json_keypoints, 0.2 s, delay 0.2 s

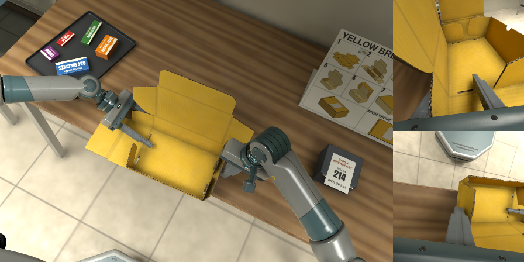R 548 -174 911, -1 25 -97, -2 97 25, 0. L 603 91 799, 3 -87 -49, -100 -2 -2, 65. Base. Camera 165 -174 1861, 43 12 -89, 43 -90 9
{"right": {"points": [548.3, -203.6, 1027.5, 547.9, -183.3, 908.8, 547.5, -163.9, 913.8]}, "left": {"points": [600.1, 195.2, 858.0, 560.5, 89.7, 798.8, 645.8, 91.4, 800.1]}, "base": [0.0, 0.0, 0.000]}

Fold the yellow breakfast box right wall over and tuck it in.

{"right": {"points": [549.7, -171.6, 1030.2, 549.1, -166.6, 909.9, 548.7, -146.8, 912.4]}, "left": {"points": [598.6, 194.9, 853.1, 559.7, 90.2, 792.1, 644.7, 91.8, 794.5]}, "base": [-0.1, 0.0, 0.000]}
